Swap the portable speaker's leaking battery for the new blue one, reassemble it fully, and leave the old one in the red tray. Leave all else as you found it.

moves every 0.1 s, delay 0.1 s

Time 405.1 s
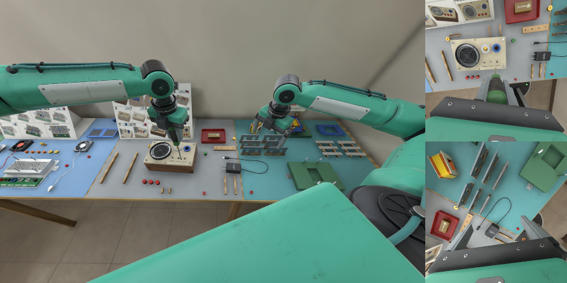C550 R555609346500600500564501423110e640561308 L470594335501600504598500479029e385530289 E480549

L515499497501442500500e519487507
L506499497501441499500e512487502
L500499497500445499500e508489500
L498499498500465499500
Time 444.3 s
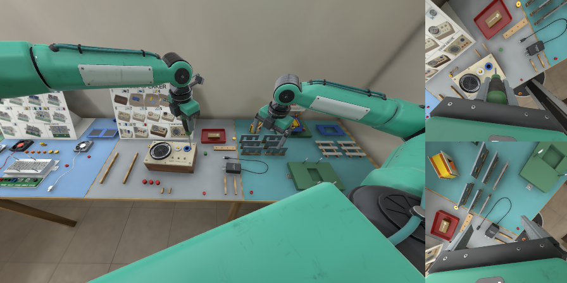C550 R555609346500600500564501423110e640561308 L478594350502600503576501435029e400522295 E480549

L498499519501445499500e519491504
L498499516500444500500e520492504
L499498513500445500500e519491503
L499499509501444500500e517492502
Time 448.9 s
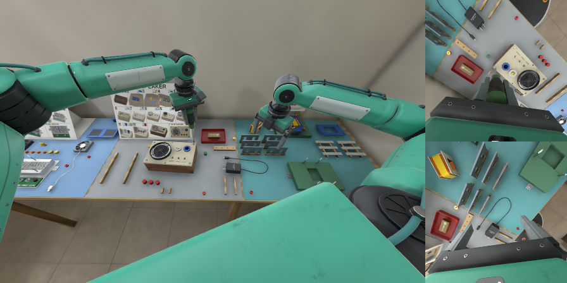C550 R555609345500600500564501423110e640561308 L480596359503600497417501444029e405536301 E480549

L501498500501443500500e502490498
L500499501500443500500
L500498501500443500500e505489499
L499499501500443500500
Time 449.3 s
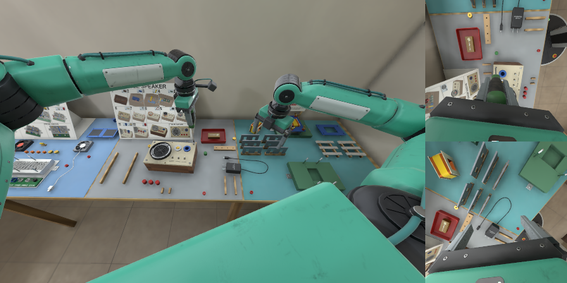C550 R555609345500600500564501423110e640561308 L480596360504600500488500401029e405531300 E480549

L499498501501443500500e506487498
L498499500500443500500
L497498500500442500500e508486498
L497499500501442500500
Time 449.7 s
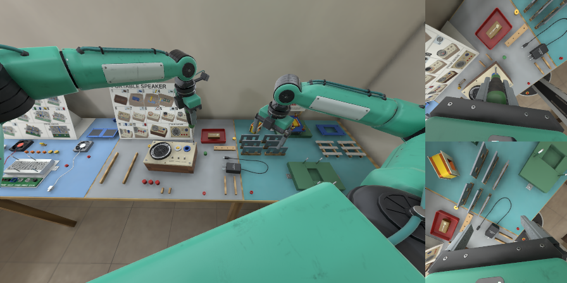C550 R555609345500600500564501423110e640561308 L480596360503600502567500426029e407526299 E480549

L497498499501443500500e510485498
L497499499500443499500
L497499499500443499500e512486498
L496499498500442500500
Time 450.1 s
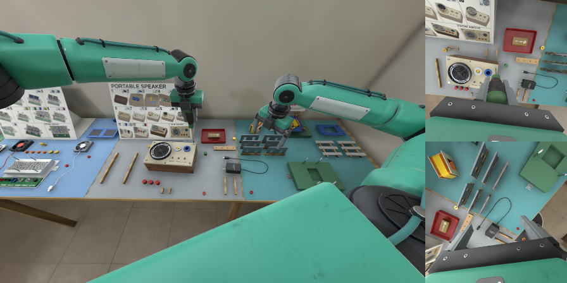C550 R555609345500600500564501423110e640561308 L479596361500600504600500503029e410519298 E480549

L497498497500443500500e514485497
L498499497500443500500
L498500497501442500500
L498500496501446500500e514489498
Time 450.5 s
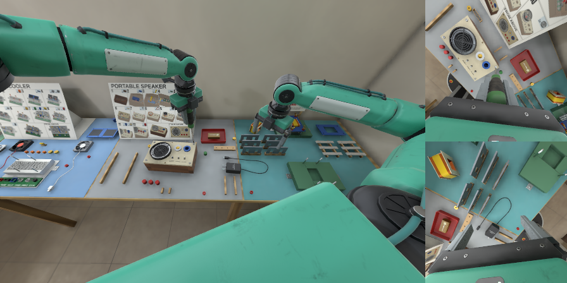C550 R555609345500600500564501423110e640561308 L478596361498600502563500578029e415512296 E480549

L498499497500466500500e511492499
hold
hold
L499500498500500500500
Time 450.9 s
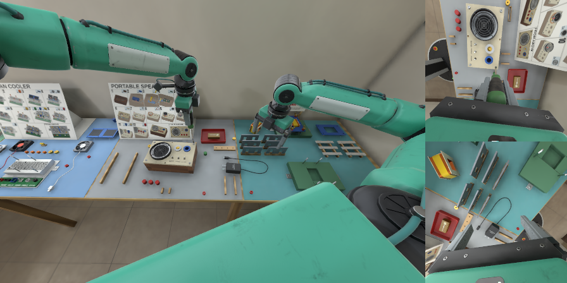C550 R555609346500600500564501423110e640561308 L477597360497600500516500599029e419509295 E480549

L500499498
hold
hold
hold
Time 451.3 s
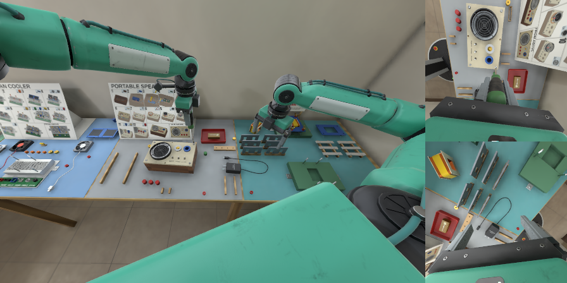C550 R555609345500600500564501423110e640561308 L478597360497600500516500599029e419509295 E480549

L499500499
L499502499
L500505499
L500507498501504500500
L500505499501524500500
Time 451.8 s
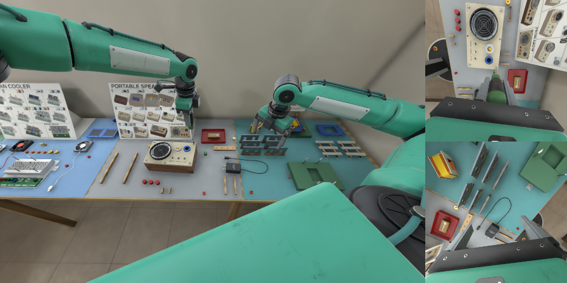C550 R555609345500600500564501423110e640561308 L478598360497600500516500599029e419509296 E480549

L500502500500545500500e491515505
L501502501499556500500
L501502501499558499500e487519506
L501502501499558499500
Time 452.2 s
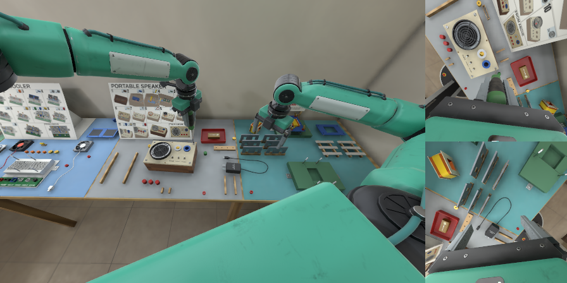C550 R555609346500600500564501423110e640561308 L478598361496600503566500575029e416514297 E480549

L502502500500559499500e488519505
L502502499500558499500
L502502499500558499500e490519504
L502502499500558499500
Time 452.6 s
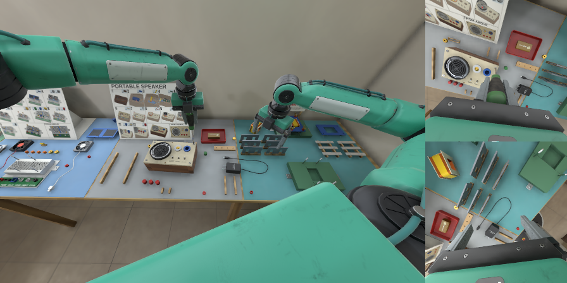C550 R555609346500600500564501423110e640561308 L479599361499600504600501498029e411521299 E480549

L502502498500558499500e492518504
L501502498500558499500
L501502497500558499500e495517504
L501502497500558499500
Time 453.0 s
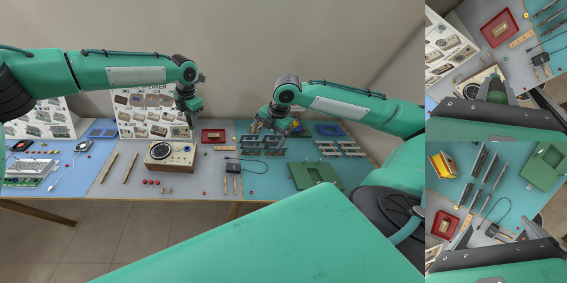C550 R555609346500600500564501423110e640561308 L480599361502600502564501423029e407527300 E480549

L501502497500559499500e496516503
L500502497500558499500
L499502497500558499500e497515503
L498502497500558499500
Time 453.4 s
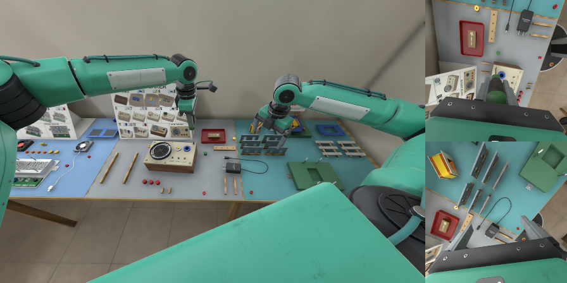C550 R555609346500600500564501423110e640561308 L480599360502600499483500402029e406533301 E480549

L498502497500559499500e498513502
L498502498500559499500
L498502498500559499500e500510502
L497502499500558499500
